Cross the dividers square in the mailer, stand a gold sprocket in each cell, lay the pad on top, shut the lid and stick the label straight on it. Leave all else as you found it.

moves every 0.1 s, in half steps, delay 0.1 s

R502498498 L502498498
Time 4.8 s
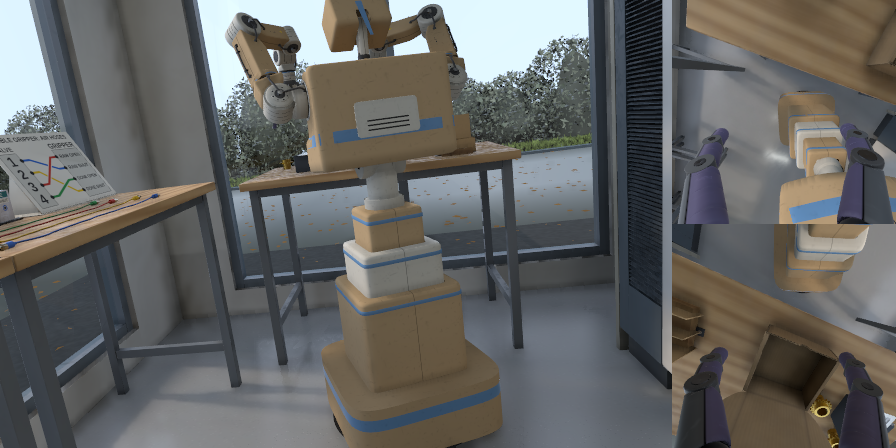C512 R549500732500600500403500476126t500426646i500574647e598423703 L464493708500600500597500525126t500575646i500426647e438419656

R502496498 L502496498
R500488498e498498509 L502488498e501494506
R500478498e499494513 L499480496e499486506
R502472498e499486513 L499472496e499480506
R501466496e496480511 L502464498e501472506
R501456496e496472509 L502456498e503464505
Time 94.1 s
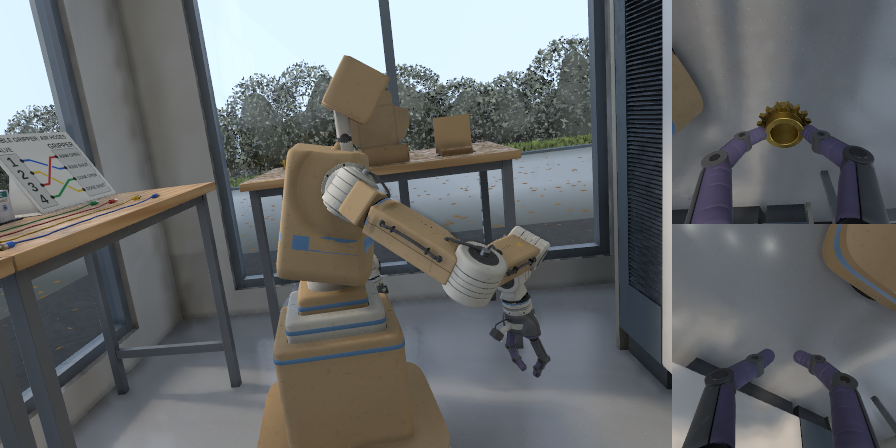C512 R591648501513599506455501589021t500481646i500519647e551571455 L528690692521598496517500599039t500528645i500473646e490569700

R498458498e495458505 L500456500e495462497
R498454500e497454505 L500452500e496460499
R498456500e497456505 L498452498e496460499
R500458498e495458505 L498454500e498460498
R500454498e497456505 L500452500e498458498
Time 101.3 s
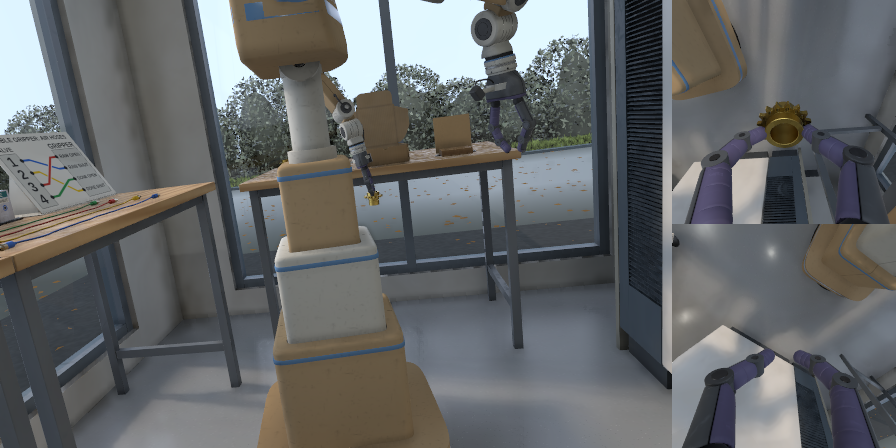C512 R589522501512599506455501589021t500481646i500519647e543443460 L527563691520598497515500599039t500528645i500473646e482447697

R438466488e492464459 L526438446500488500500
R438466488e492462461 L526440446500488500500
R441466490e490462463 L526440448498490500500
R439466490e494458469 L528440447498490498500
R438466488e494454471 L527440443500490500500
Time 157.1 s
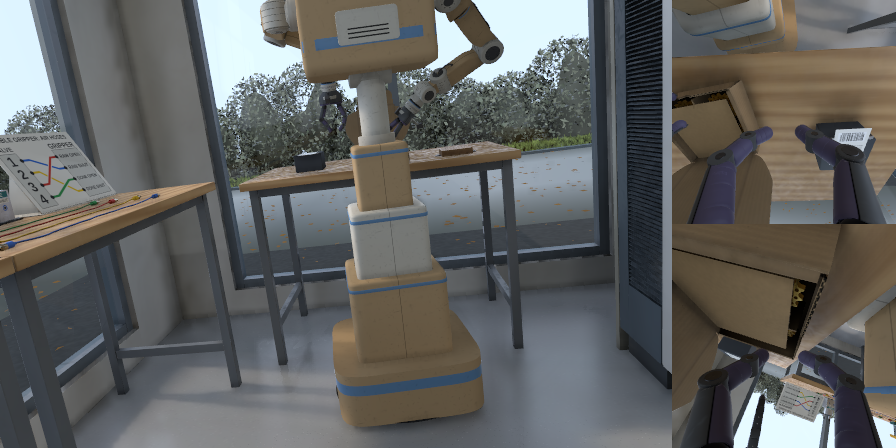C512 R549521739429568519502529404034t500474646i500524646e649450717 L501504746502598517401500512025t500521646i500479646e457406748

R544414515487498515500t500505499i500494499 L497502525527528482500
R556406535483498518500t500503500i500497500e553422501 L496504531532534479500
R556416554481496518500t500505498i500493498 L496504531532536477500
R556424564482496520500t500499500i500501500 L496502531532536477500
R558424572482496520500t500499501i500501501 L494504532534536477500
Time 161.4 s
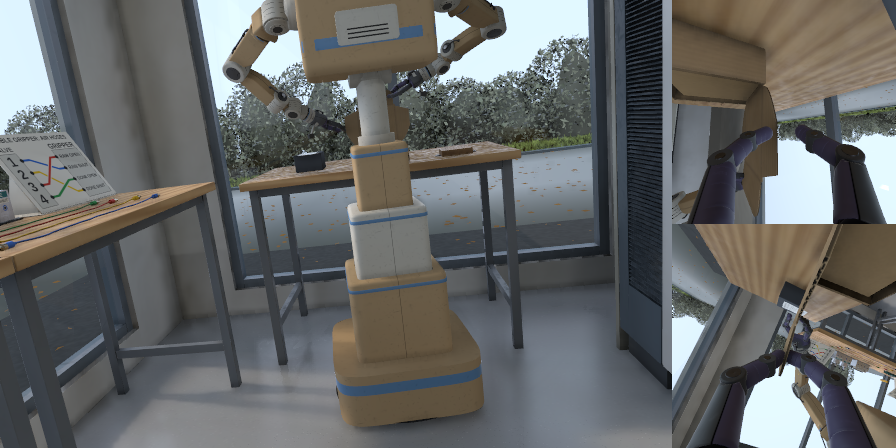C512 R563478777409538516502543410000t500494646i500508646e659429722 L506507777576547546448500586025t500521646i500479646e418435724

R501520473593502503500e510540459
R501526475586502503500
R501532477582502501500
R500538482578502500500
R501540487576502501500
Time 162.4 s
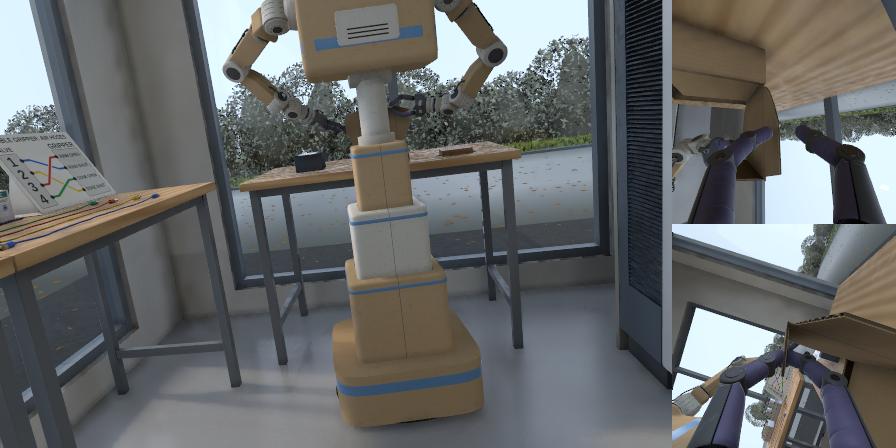C512 R563490771408486538499595532000t500494646i500507646e649455710 L506507777575547546448500586025t500521646i500479646e418435724

R502504498504500499500
hold
hold
R501500496494500499500t500516491i500479489
R501496496485500499500t500506498i500493497
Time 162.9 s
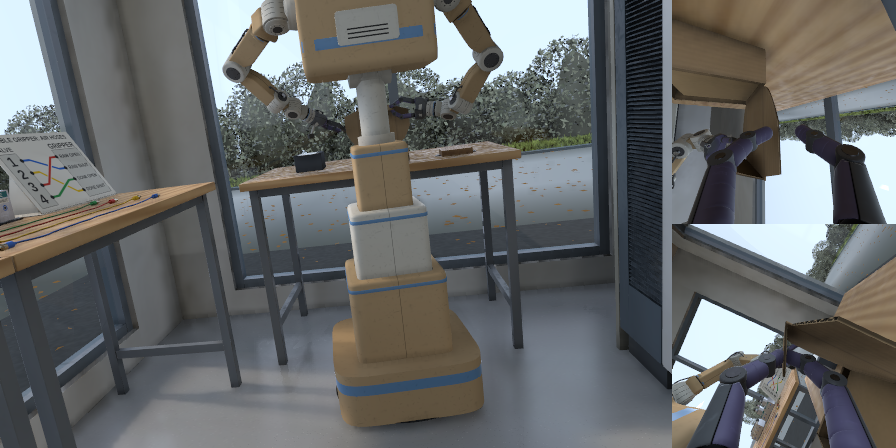C512 R563491771409484537499592538000t500494646i500507646e647457710 L506507777575547546448500586025t500521646i500479646e418435724

R503492493471500500500t500499500i500501500
R503488493459500498500t500497500i500503500
R507482494447500499500t500496499i500505499
R511480496440498498500t500486499i500513500
R518478496440498498500t500486499i500510501
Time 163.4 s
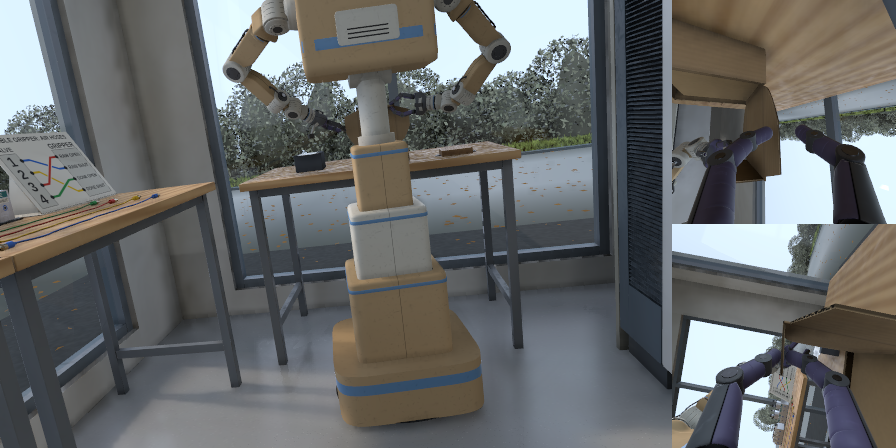C512 R564489770409496541500600509005t500488647i500510646e655450709 L506507777576547546448500586025t500521646i500479646e418435724

R524476499438500498500t500488498i500507501
R531478500438500498500t500497500
R537480503438500498500t500503500e526444507
R542490508445506503500t500504501i500501500
R543500511453514508500
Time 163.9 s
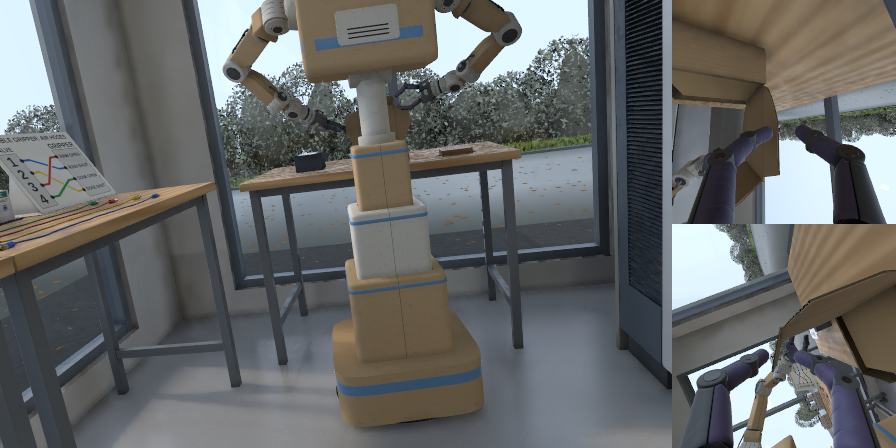C512 R570485770409517538500591459029t500475645i500520646e665435708 L506507777576547546448500586025t500521646i500479646e418435724

R543506511457520509500
R543508510459520508500
R539512510459520508500
R533514510457520507500
R526520509457522507500
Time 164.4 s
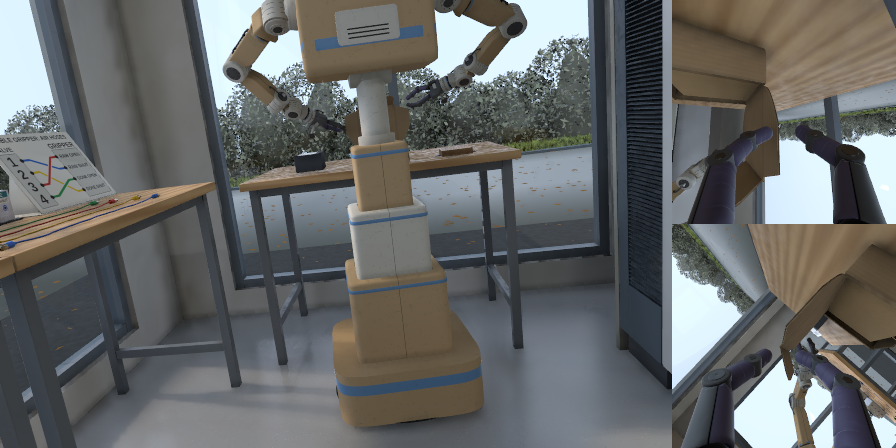C512 R583487774414529541484562423026t500478646i500521646e668431705 L506507777575547546448500586025t500521646i500479646e418435724

R518524509459522508500
R514530507459520508500
R509532506459520508500
R507534507458520507500
R504536507460520506500
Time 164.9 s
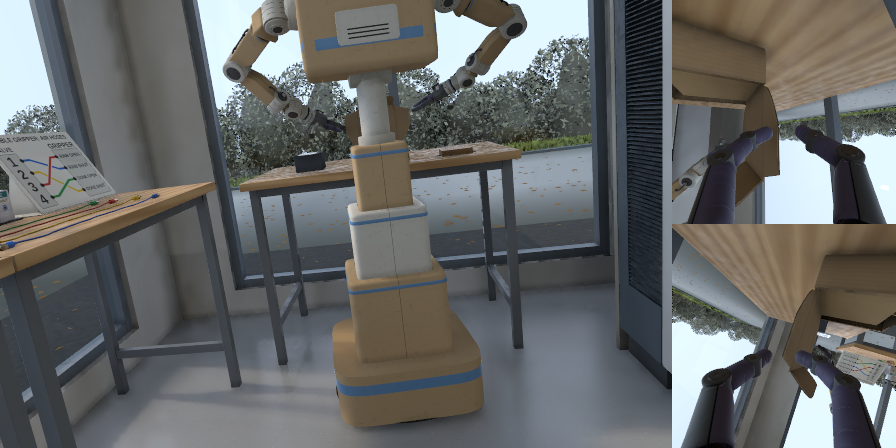C512 R589495777419539544463525410026t500478646i500521646e668432705 L506507777575547546448500586025t500521646i500479646e418435724

R493542507468516505500
R486546509478510502500
R485532505490504502500
R494510499498502500500
hold
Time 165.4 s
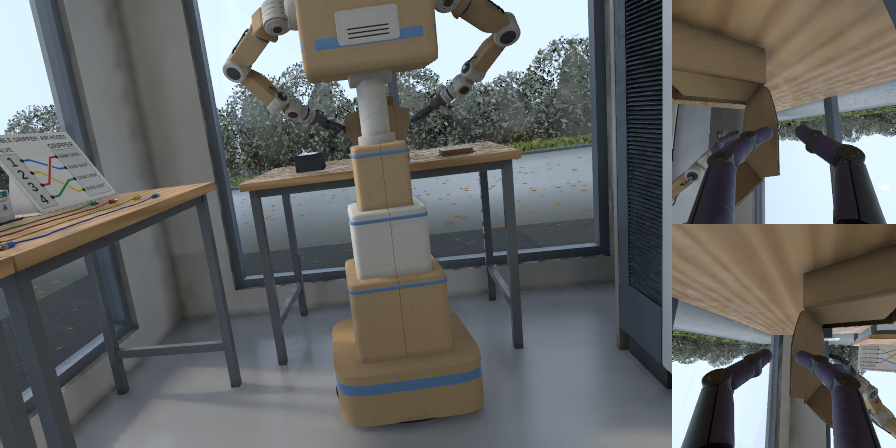C512 R587507779422547542452500412026t500478646i500521646e663438709 L506507778575547546448500586025t500521646i500479646e418435724

R500496498
hold
hold
R481496496t500505500i500496500 L516498497t500495500i500504500
R464496495 L530498498
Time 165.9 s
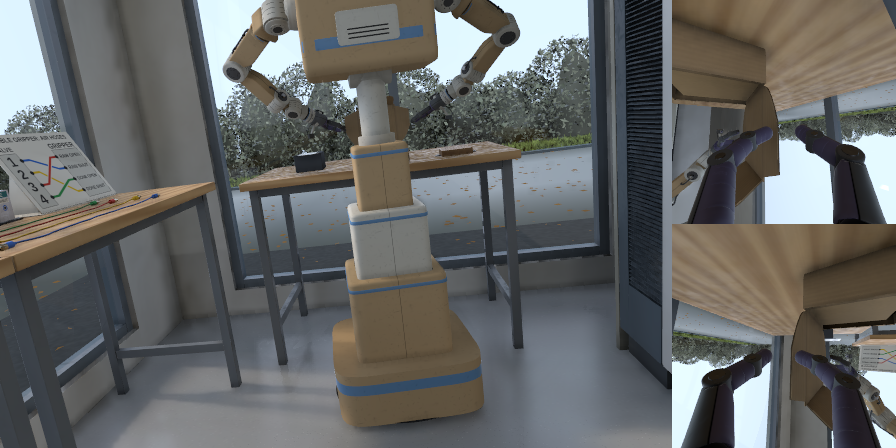C512 R587507779423547543452500412026t500478646i500521646e663438709 L507507777575547546448500586025t500521646i500479646e418435724

R460498496t500505500i500496500 L536498499t500494500i500504500
R465498497t500505500i500495500 L533498499t500494500i500504500
R477496497t500505500 L522496498t500495500i500504500
R489496496t500505500i500495500 Lt500494500i500504500
Rt500505500i500495500 Lt500495500i500504500
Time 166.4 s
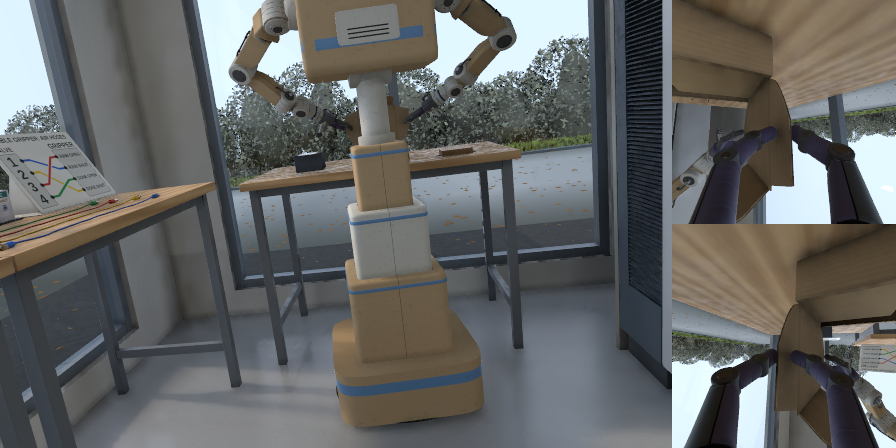C512 R579507779423547543452500412011t500487646i500514646e661440711 L515507778575547546448500586010t500512646i500485646e422437727

Rt500505500i500495500 Lt500494499i500504500
Rt500505500i500495500 L500498498i500504500
Rt500502499i500498499 L499498496t500499500i500501500
R498498492500506500500t500504498i500493497 L500498492500496500500t500496498i500506497
R497498484500510500500t500507496i500488494 L503498485500490500500t500493496i500510495
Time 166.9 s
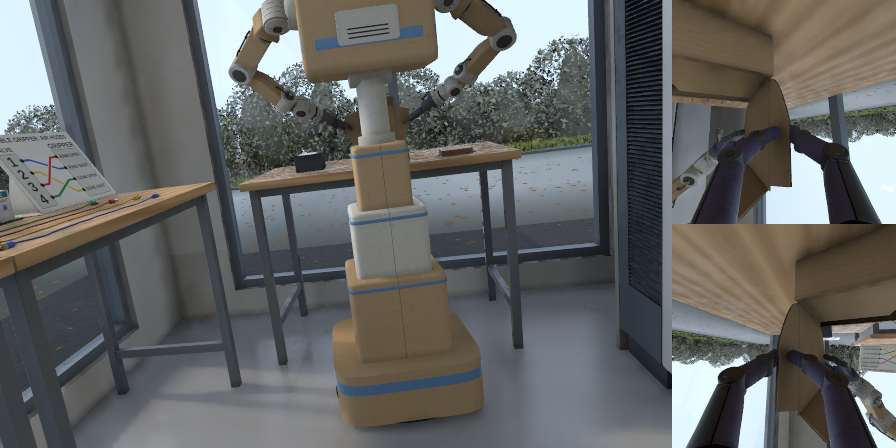C512 R579507779423547543451500413003t500491647i500511647e661440711 L514507777575547546448500585003t500508647i500488647e422437727

R495498475500516500500t500509496i500487494 L505498476500484500500t500491496i500512495
R492498471500522500500 L508496472502478500500
R485496468500524500500e502512481 L514496469502474498500e512530489
R479496468500526500500e497518484 L522496467502474498500t500491496i500510496
R473496469500526502500i500490496e489528484 L528496470500474498500
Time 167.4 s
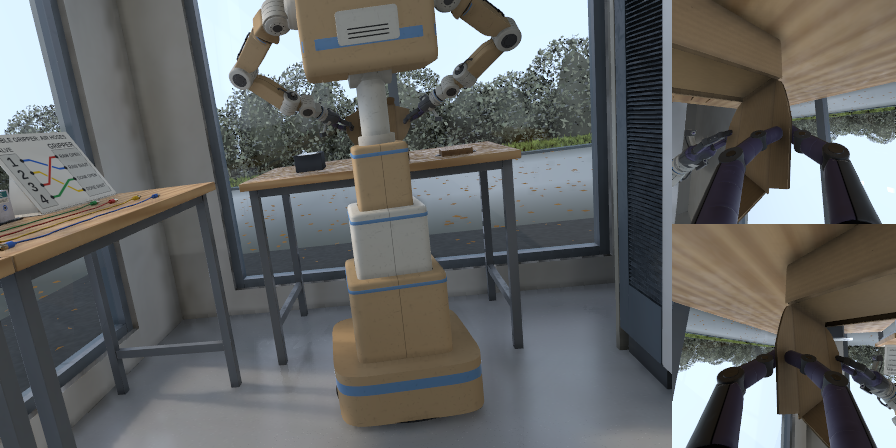C512 R577507773432548556436500423000t500491646i500507645e663442705 L516507772566547559433500574000t500508646i500492645e423442724

R467496470500526502500i500493497e481538486 L533496471500474498500i500507497
R464496473502524502500e473544489 L534496475502474500500
R464500475502524502500 L532498477502476500500
R465502477500522502500 L530502479502478498500
R469504478500520500500 L529504480502480498500
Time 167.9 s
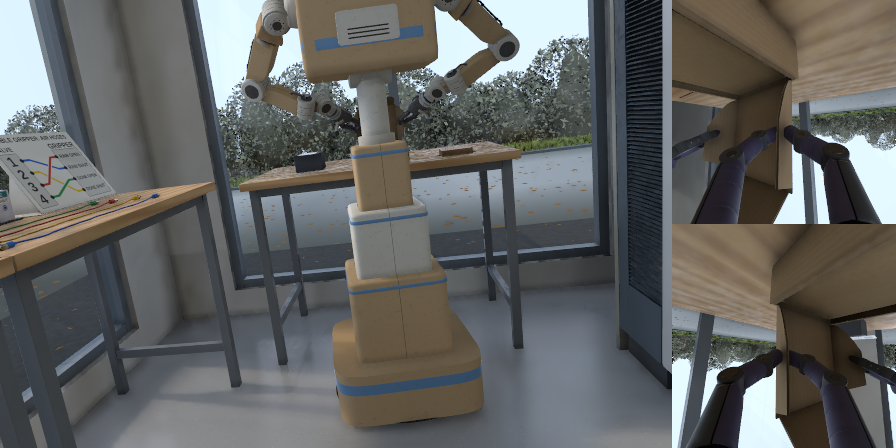C512 R572507767446547569421500438000t500491646i500507645e658451701 L522507766552547571419500559000t500507646i500492646e433455720

R475508479500514500500 L524508479500484500500
R481512475502510500500 L518512476500490500500
R488518474t500509496i500490495 L511518473502494500500
R490522473 L505522473i500511495
R493524475 L505526473
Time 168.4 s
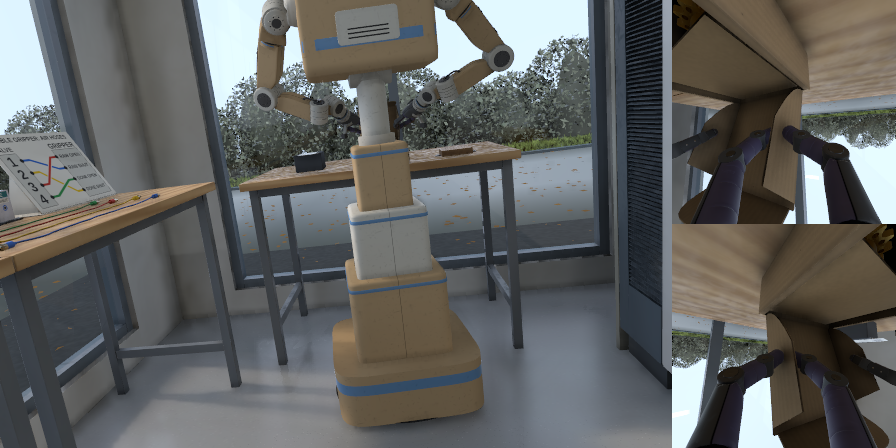C512 R567511762455547576414500448000t500492645i500509646e651461696 L527511761542547577412500548000t500506645i500490646e444466714

R495528475 L503528475
R496530478 L504528479
R494526483 L503526483
R493520487 L501520487
R494512491 L502512491
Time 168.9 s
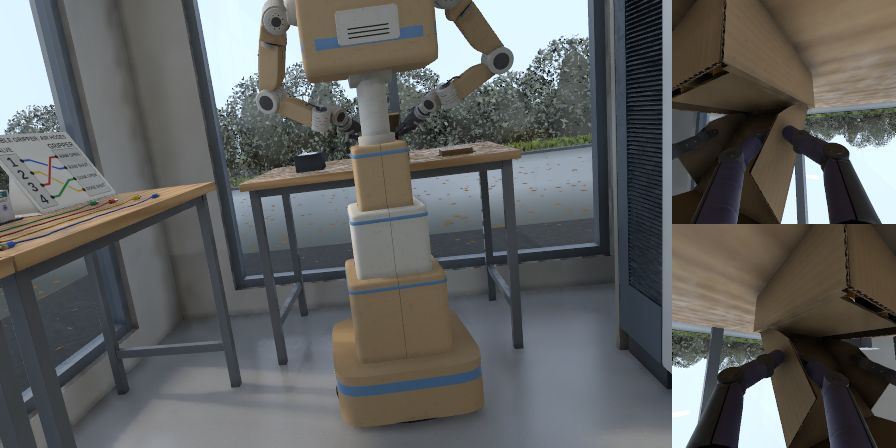C512 R567519756455547576414501449000t500493645i500509646e649464692 L527519755542546578412500548000t500506645i500489647e446469709

R495506495 L503504495
Rt500507497i500488494
hold
Lt500494498i500512494
Rt500505498i500491496
Rt500502500i500497499
R495498497t500499500i500501500 L502498500500502500500
Rt500497500i500503500
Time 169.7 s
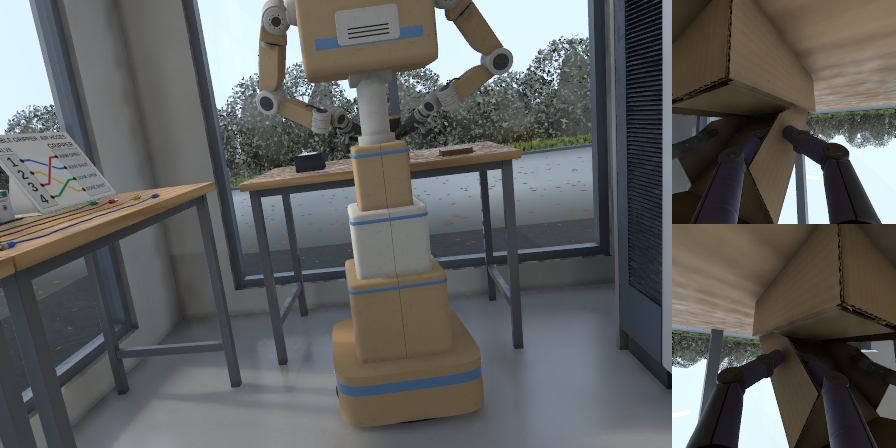C512 R567520756455547576414501449000t500493645i500509646e648464692 L527520755542547578412500548000t500506645i500489647e447470708

Rt500495500i500505500
R496498499500500500500t500482500i500517500
R498498500t500476500i500518500
Rt500477499
Rt500492500
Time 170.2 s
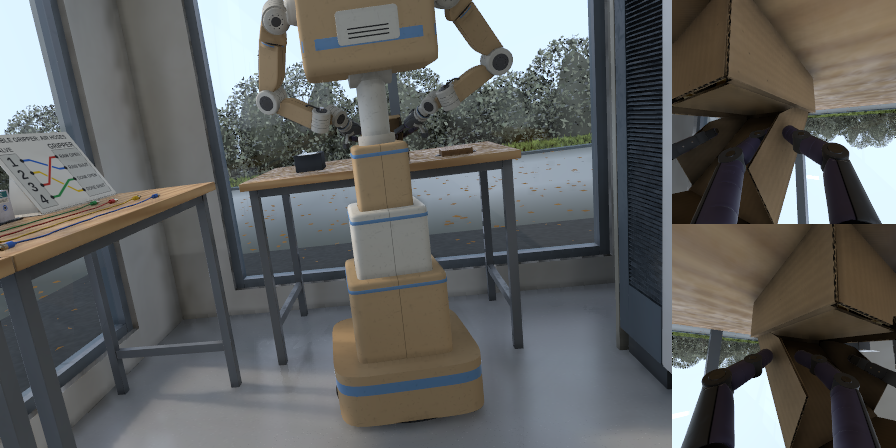C512 R567520755455547576414500449033t500474646i500523647e648465692 L527520755542547578412500548000t500506645i500489647e447470708

Rt500502501
Rt500505501
hold
R499498496
R501500485t500501500 Li500513493
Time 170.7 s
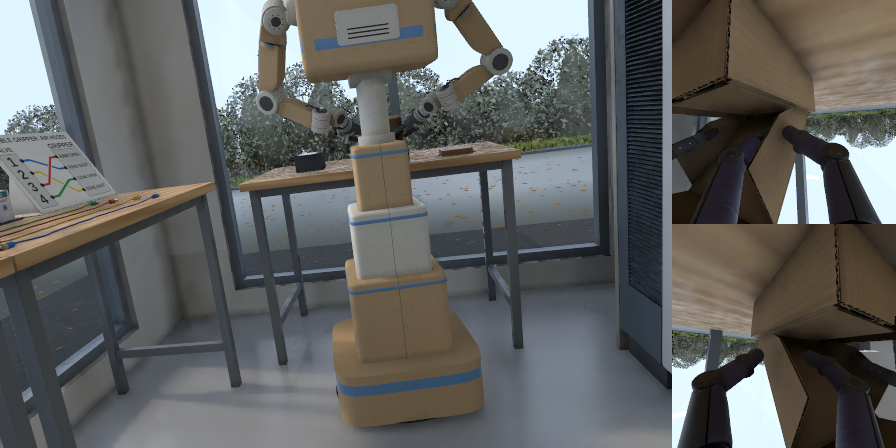C512 R567520755455547576414500448045t500469646i500530647e648465692 L527520755542547578412500548000t500506645i500489647e447470708

R503502473
R508502458
R520502449
R550494455500498500500
R572478471498492498500
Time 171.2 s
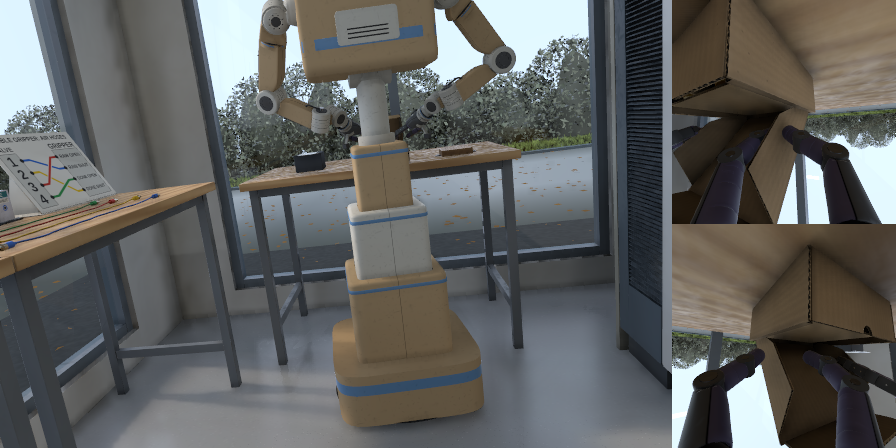C512 R569521747455547576414500448044t500469646i500530647e650464687 L527520755542547578412500548000t500506645i500489646e447470708

R566458482495478495500
R547442488490464492500
R527434490487456488500
R511434492487452488500
R501438494485452489500
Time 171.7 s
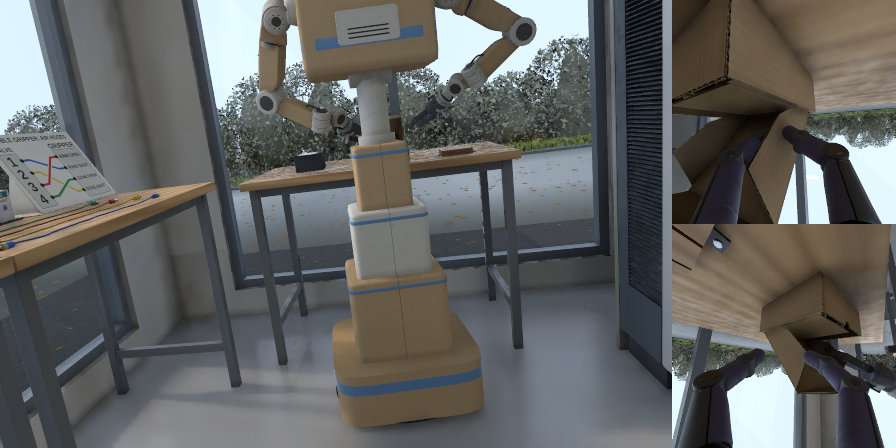C512 R583512742444554563426501433044t500470646i500530647e669440689 L527520755542547578412500548000t500506645i500489646e447470708

R493440497485450487500
R482448504485450487500
R471452510485450487500
R455460518485452485500e467498597
R438468525487452484500
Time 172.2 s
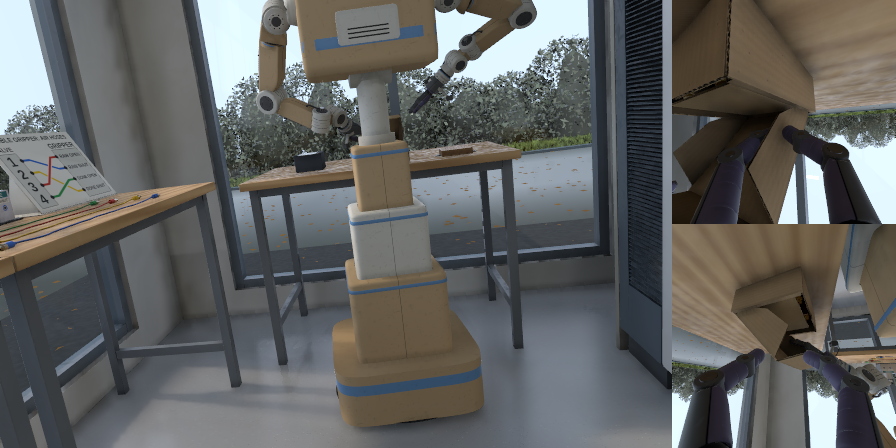C512 R580496741430567524465497406044t500470646i500530647e672426698 L527520755542547578412500548000t500506645i500489646e447470708

R420476529487454486500
R408486529487460486500
R408504519492474489500
R419522504497488495500
R451528498498496498500
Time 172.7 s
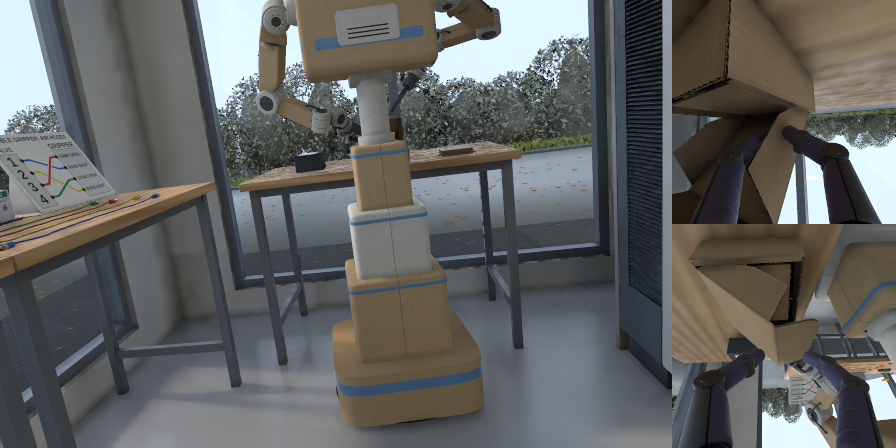C512 R562492747435575492499489401044t500470646i500530647e652429729 L527520755542547578412500548000t500506645i500489646e447470708

R485528497500500500500 L504498497
R499520496513500501500
R501512496523500501500
R502506498527500501500
R502506498525502501500
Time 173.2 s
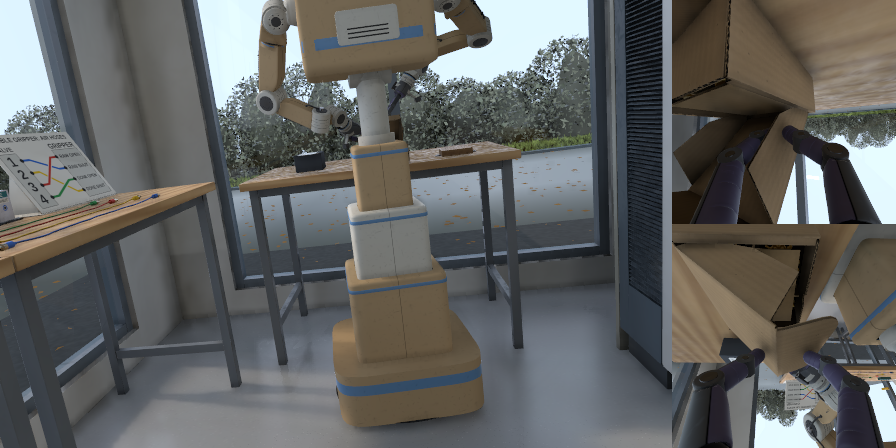C512 R553499747436576495502495400044t500470646i500530647e647434731 L527520755542547578412500548000t500506645i500489646e447470708

R502506500520502500500i500499500 Lt500495498i500514493
R500506500516500499500
R500502500510500500500
hold
Ri500498500
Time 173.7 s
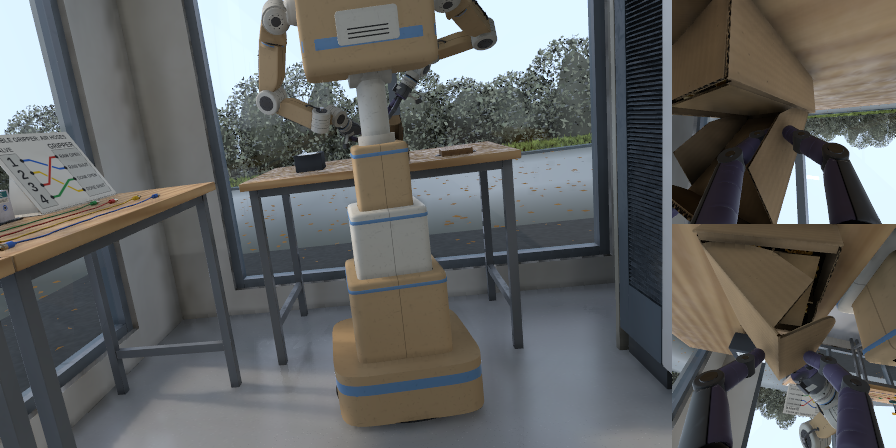C512 R553501748436576507502511401045t500470646i500531647e650436727 L527520755542547578412500548000t500506645i500489646e447470708

R500498498
Lt500496499i500511495
R500500500504500499500 Lt500499500i500504499
R500504500508500500500 L503498495t500501500i500499500
R500506498510500500500 L503500485t500503500i500497500e504500501
R499508496510500500500 L501502473t500505500i500495500e504506491
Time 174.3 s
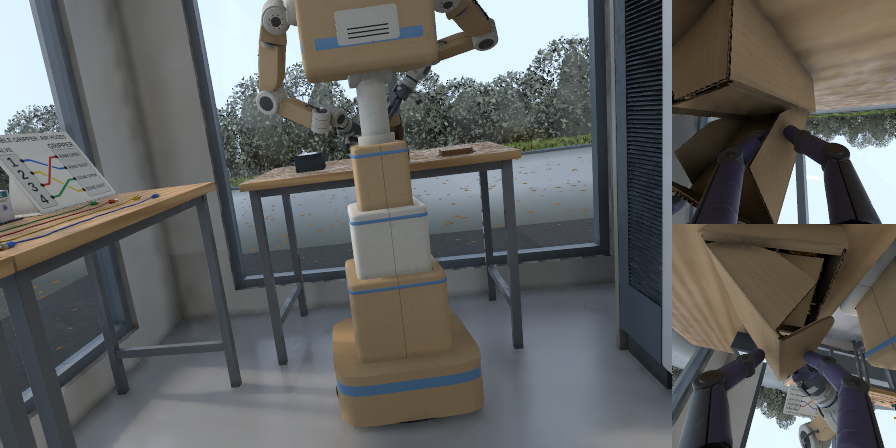C512 R553501748436576510502515401045t500470646i500531647e650437726 L527520754542547578412500548003t500508646i500488647e447470708

R499512496513500501500 L493502458t500513500i500489500e493514467
R499514494515500501500i500498500 L479502447t500513499i500493500e478518443
R498516490516500501500 L448492456505502503500e450506445
R498518490518500500500i500498500 L422484467509504506500t500502500i500499500e424490450
R498524490520500500500 L420478480520510516500e426482460
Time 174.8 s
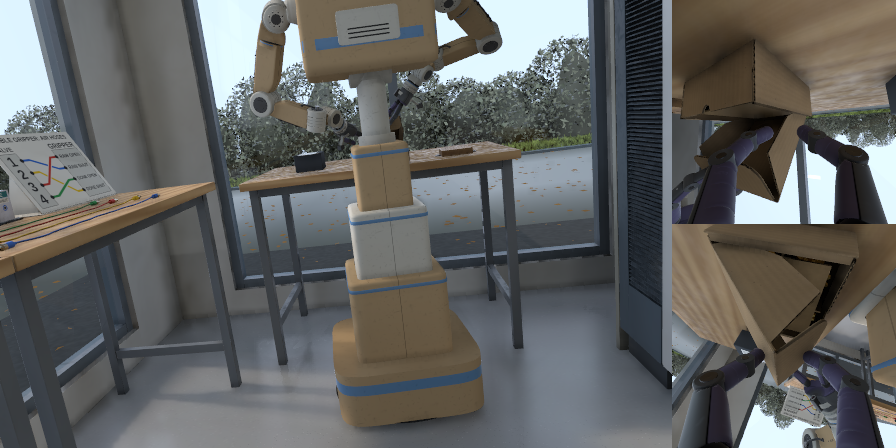C512 R553505747435574518502526403044t500469646i500530647e652441722 L522521744543547577413499549027t500523646i500480647e442473699

R498528488522500499500i500498500 L436474489530516526500t500498500e443482463
R499532486525500501500 L449474492537520531500t500499500e453486461
R501534484527502503500 L462478492537520531500e463486471
R501534485527502501500 L468478492537520529500
R502530489525502501500 L468478494537520529500
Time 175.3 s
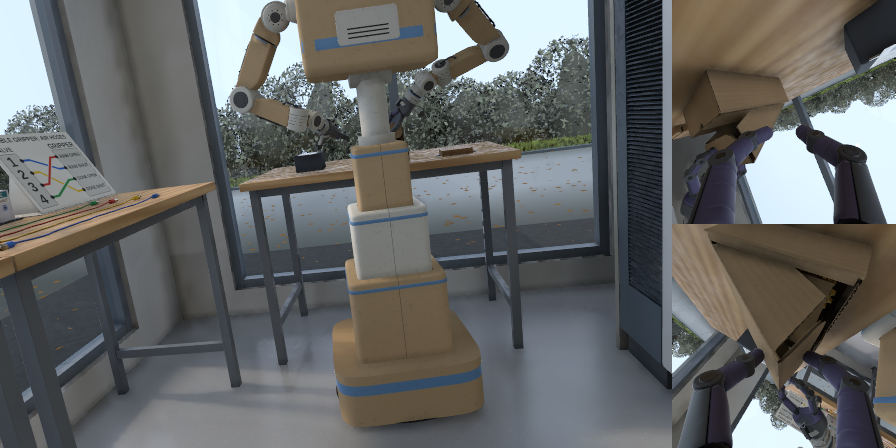C512 R553513744435568534502547412045t500469646i500530647e653449712 L505514741545535582427462557026t500522646i500479647e426468689

R501524494520502500500 L469480496537518531500
R501520494518502500500 L468480494537518531500e471482488
R501514494515500501500 L468478494535518530500e469478488
R501510494510500500500 L470478494535520532500
R501504496498500500500e497498507 L470478494535520530500
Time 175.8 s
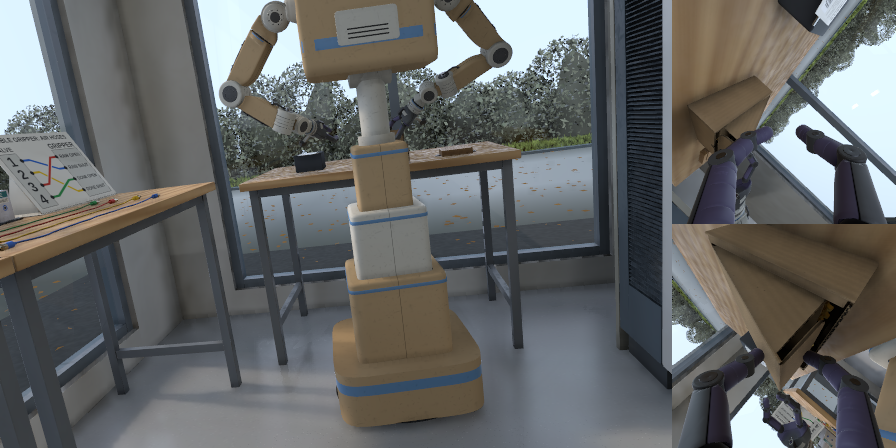C512 R553519742435561544502560420045t500469646i500530647e652456704 L497508740552522583453427549026t500522646i500479647e419463686

R501502496484500501500i500498499 L472480494532518526500
R499500496475500499500t500502500 L483486497522512518500
R499500494471500500500i500497499
R500502492469500500500 L500498498
R500506492467500499500t500505499i500494499
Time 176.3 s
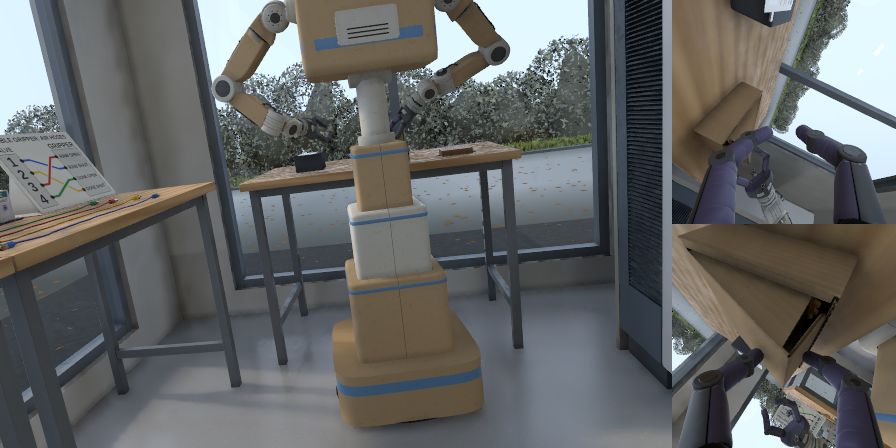C512 R553520741435568534501545411044t500468646i500529646e652453708 L492505739558516580472412538026t500522646i500479647e413458687

R500510492467500499500t500502500i500501501
R500512492471498498500i500503501 L500496498
R502514491473498497500
R501516494475500499500t500502499
R501516496482500500500t500503499
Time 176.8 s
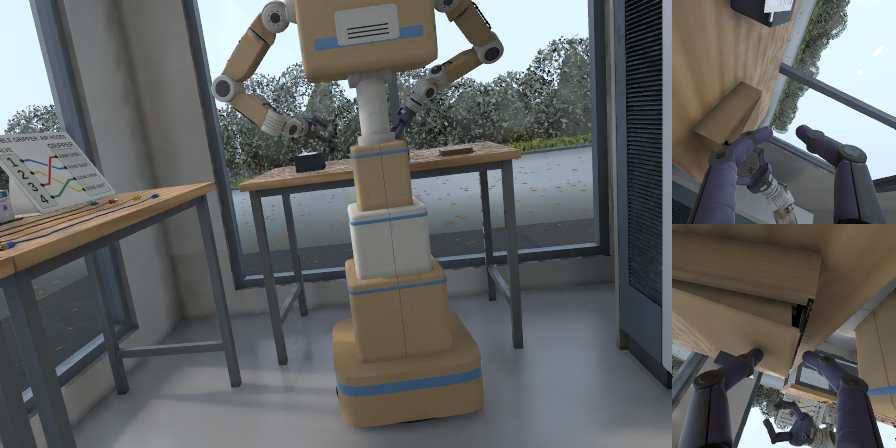C512 R553524739435575514502520402045t500468647i500530647e650450716 L492505739558516580471412538026t500522646i500479647e413458687

R501512496487500499500t500503499
R502510498t500503499
R500510498
R500508498
hold
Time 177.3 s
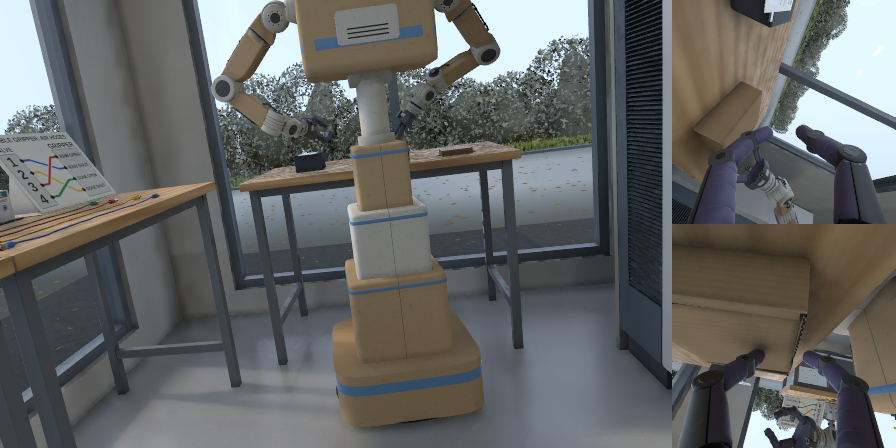C512 R553527739436576509501513401043t500470645i500530647e647451718 L492505739558516580471412538026t500522646i500479647e413458687

hold
R502476500t500511501i500489500 L457500517515512511500
R506448507498500498500t500502500i500495499 L414502536529524523500
R515430532494500493500t500505499i500489497 L394502542532528526500
R527426552494500489500t500508498i500485496 L394502542532530526500
R536426564493500485500t500503501i500497501 L396500542532530526500
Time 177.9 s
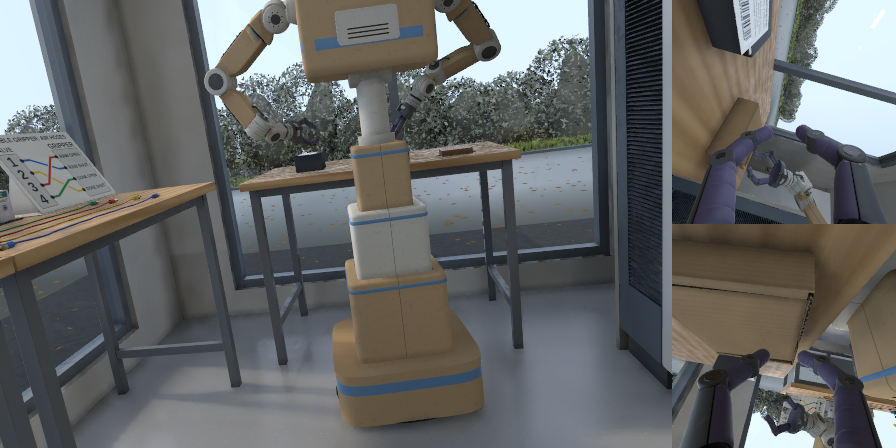C512 R555518742438578508501511401031t500475645i500522646e649446721 L477505745567511574488404525026t500522646i500479647e407449689

R541424569490500484500t500502501i500501502 L404500540532526524500
R541426569490500484500i500501501 L442500524519516514500
R538428566491500486500i500502501e483434544
R525452540494500491500e484452532 L502496498
R511480514
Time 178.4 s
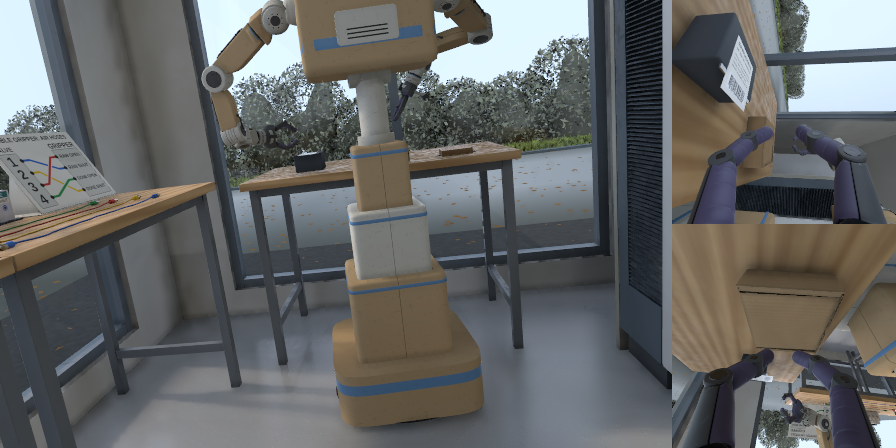C512 R564502758447585503502504400021t500480646i500517646e648429732 L458506753578509562506400506026t500522646i500479647e405447691

hold
hold
hold
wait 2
R502500498 L504496501
hold
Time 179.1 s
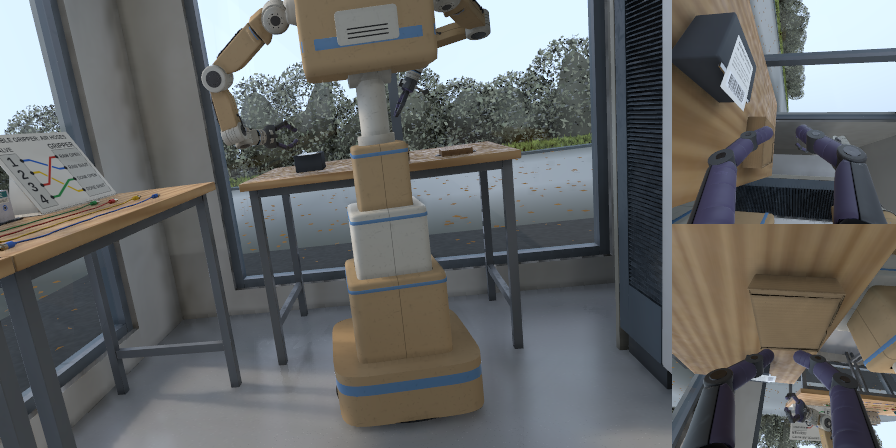C512 R566498762450586501502502400022t500480646i500519647e647426734 L459506753578509562506400506026t500522646i500479647e405447691

hold
L502498498
hold
R504502497e498510500 L502502498
R504516497e497534496 L502514498e496518491
R502532500e495558495 L502530498e494532481
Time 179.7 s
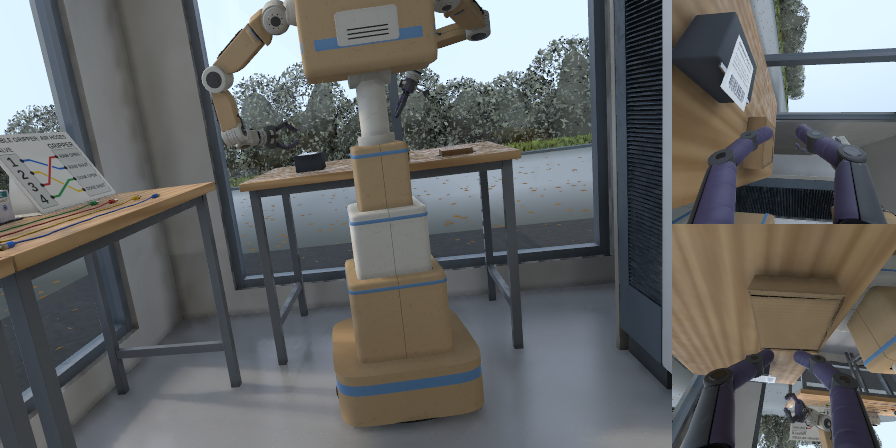C512 R566499762450587501502502400022t500480646i500519647e647427734 L459507753578508562506400506026t500522646i500479647e405447691

R502542498e493568495 L502542498e496544478
R502542498e493566495 L500544498e496546482
R502538498e493560497 L502536498e494540483
R500522500e494544499 L502520498e495524485
R502508498e494524499 L502508498e498510488
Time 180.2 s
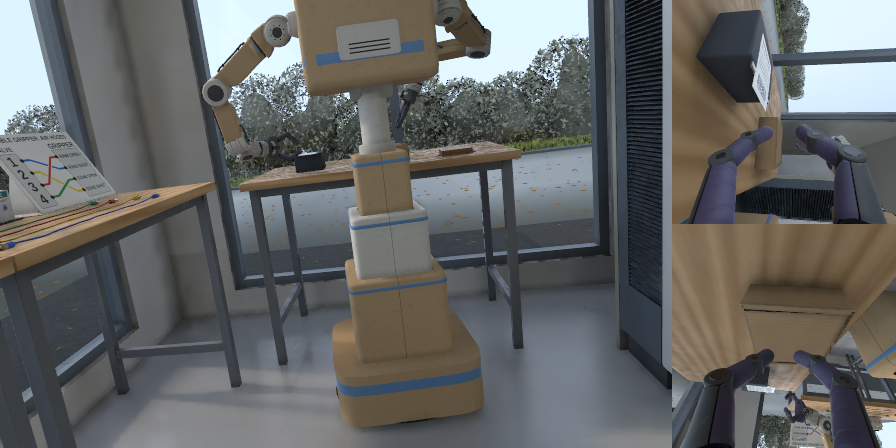C512 R566510762450586501502502400022t500480646i500519647e646444732 L459518753578508562506400506026t500522646i500479647e404458686

L502500498500500502500
hold
hold
hold
L489500517500502500500
L478502531500504500500
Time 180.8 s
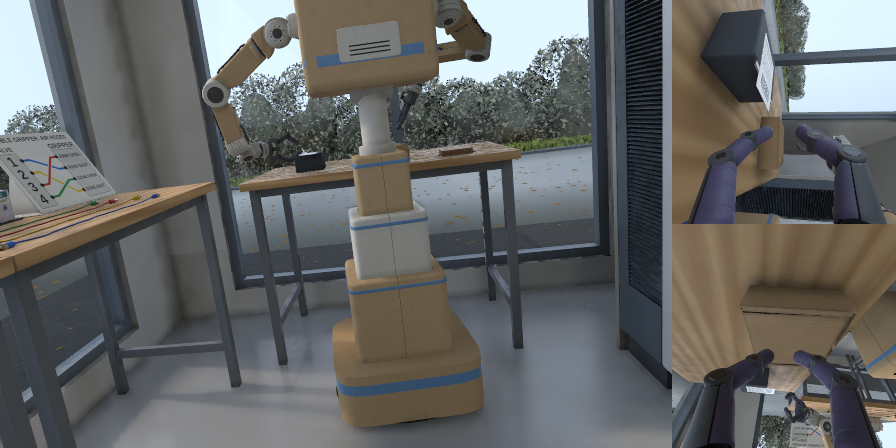C512 R566510762450586501502502400022t500480646i500519647e646447732 L459519753578509562507400506026t500522646i500479647e403459684

L484502524500504500500
L495500507
L500498500
hold
R502498498
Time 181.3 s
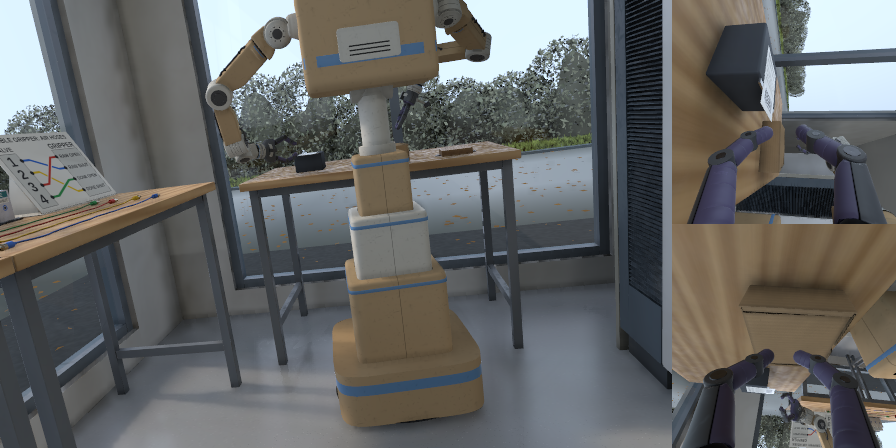C512 R566510762450586501502502400022t500480646i500519647e646447732 L456520758579509560507400506026t500522646i500479647e405461687

hold
L504500501t500496500i500505500
L518522517500498500500
R501498496502500500500 L531542532t500496500i500505500
L530536537500498500500t500496500i500505500
L523518530500498502500t500496500i500505500
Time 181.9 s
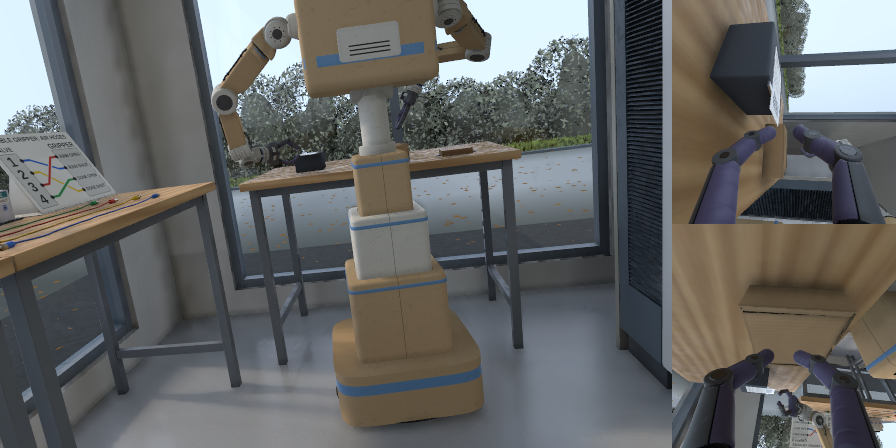C512 R566510762450587502502503400022t500480646i500519647e646447732 L459525762579508561506400505018t500518646i500484647e410467689

L515506523t500496500i500505500
L510500520t500496500i500505500
L507498513t500496500i500505500
Lt500496500i500505500
Lt500496500i500505500
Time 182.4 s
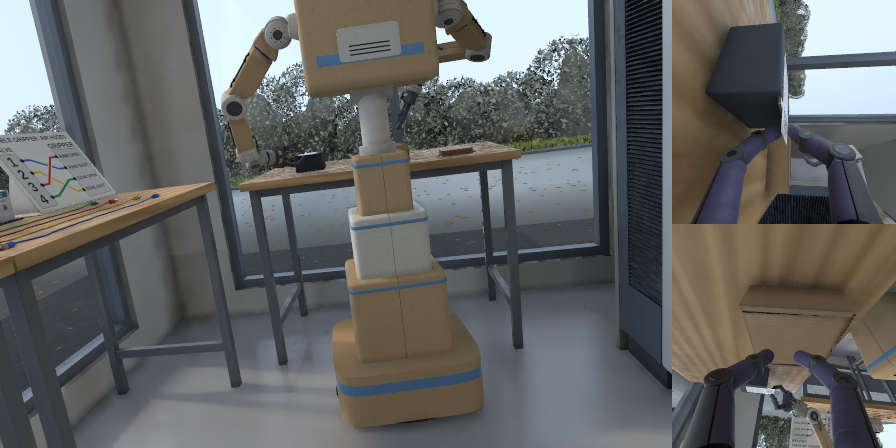C512 R566510762450587502502503400022t500480646i500519647e646447732 L462528768578509562507400505004t500512646i500491647e415470693

Lt500496500
Lt500495500
Lt500497498i500507497
Lt500494496i500513493
Lt500491494i500518490
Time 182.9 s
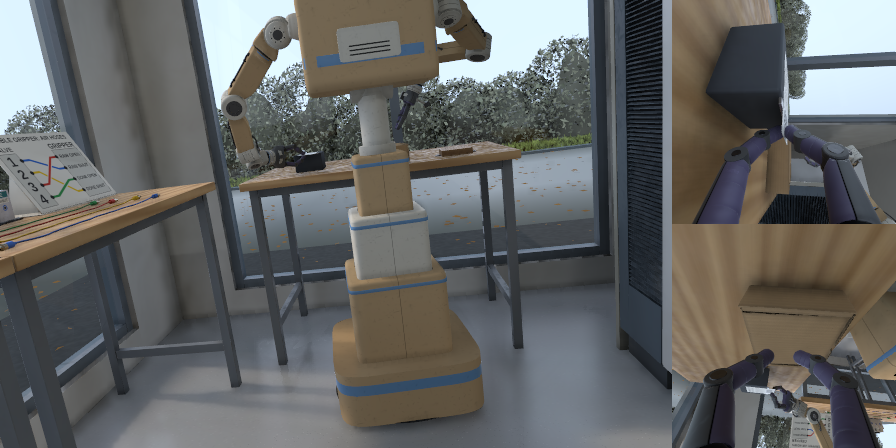C512 R566510762450587502502503400022t500480646i500519647e646447731 L462528768578509562507400505000t500508646i500494647e415470693

Lt500490495i500516492
hold
Li500515493
R501496496
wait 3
L499484496
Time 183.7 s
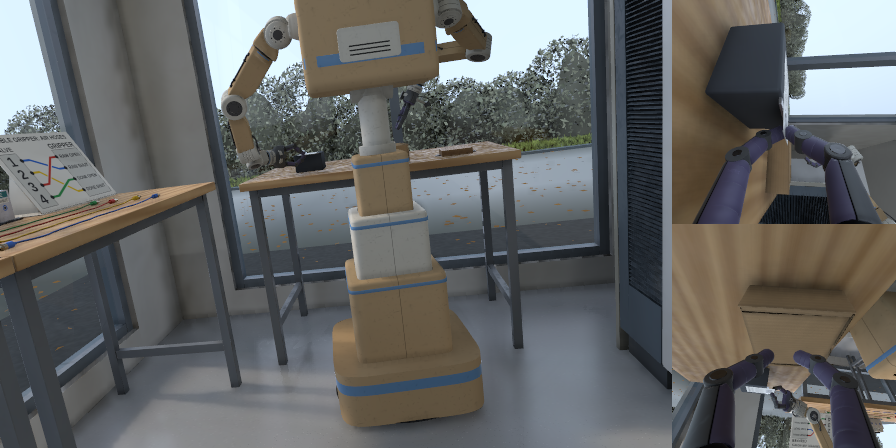C512 R566510761450587502502503400022t500480646i500519647e646447731 L463528768578509562507400505000t500508645i500496646e415470693

L499470496
L499458494
R502498498 L500448488
L511444483500500498500
L530444479498498498500
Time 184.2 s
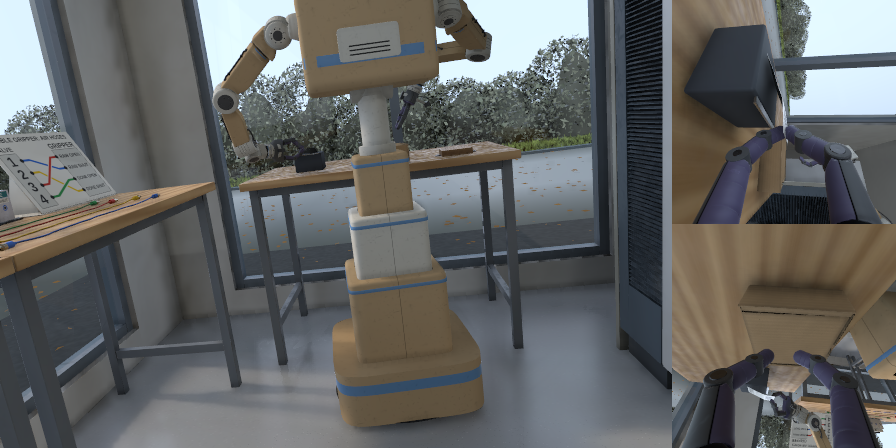C512 R566510761450587502502503400022t500480646i500519647e646447731 L462520767578509562507400506000t500508645i500496646e408463692

L566462472496496499500
L597482466494494499500
L612492460492494500500
L612494460492494500500
L614494460492494500500
